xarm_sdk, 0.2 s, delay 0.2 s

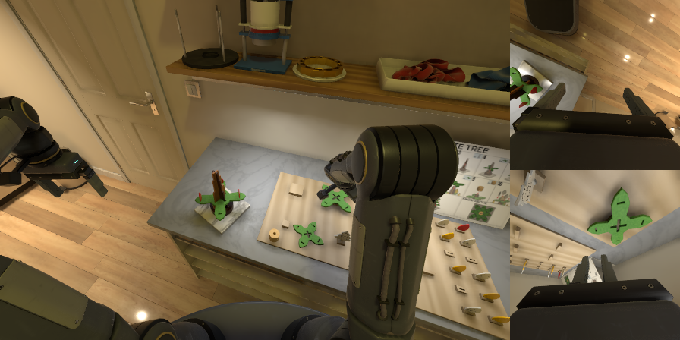R 495 -372 1003, 22 -53 -82, 92 39 0, 22. L 400 464 1164, 0 0 -100, 0 100 0, 110. Base. Camera 54 -1 1585, 70 -2 -71, -3 -100 0
right.set_servo_cartesian([494.6, -372.4, 1003.3, -179.8, 34.8, 112.8])
right.set_gripper_position(173)
left.set_servo_cartesian([400.3, 463.5, 1163.8, -180.0, -0.1, 180.0])
left.set_gripper_position(850)
base.move(0.0, 0.0, 0.0)

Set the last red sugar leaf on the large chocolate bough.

right.set_servo_cartesian([484.1, -459.6, 994.0, -180.1, 35.4, 97.7])
left.set_servo_cartesian([400.3, 463.4, 1164.0, -180.0, -0.1, 180.0])
base.move(-0.1, 0.0, 0.0)
